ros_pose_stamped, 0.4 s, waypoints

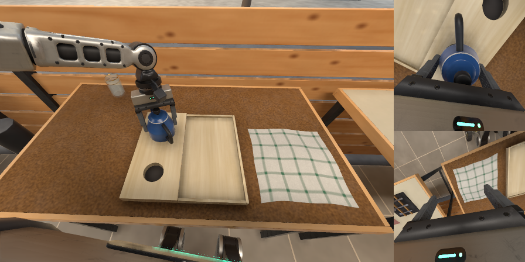R 285 -369 302, 0 0 -100, 0 100 0, 110. L 425 181 67, -22 -11 -97, -45 89 0, 87. Base. Head 9 52. Camera 115 11 450, 61 9 -78, 15 -99 0
right_pose: {position: {x: 0.2851, y: -0.3687, z: 0.3019}, orientation: {x: 0.000, y: -1.000, z: 0.000, w: 0.000}}
right_gripper: {position: 0.1100}
left_pose: {position: {x: 0.4255, y: 0.1811, z: 0.0674}, orientation: {x: 0.231, y: -0.965, z: 0.028, w: 0.121}}
left_gripper: {position: 0.0868}
base: {forward: 0.0000, left: 0.0000, turn_left: 0.000}
head: {pan: 0.149, tilt: 0.900}

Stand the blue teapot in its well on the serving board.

right_pose: {position: {x: 0.2850, y: -0.3688, z: 0.3019}, orientation: {x: 0.000, y: -1.000, z: 0.000, w: 0.000}}
left_pose: {position: {x: 0.4257, y: 0.1811, z: 0.0594}, orientation: {x: 0.231, y: -0.965, z: 0.028, w: 0.121}}
left_gripper: {position: 0.0769}
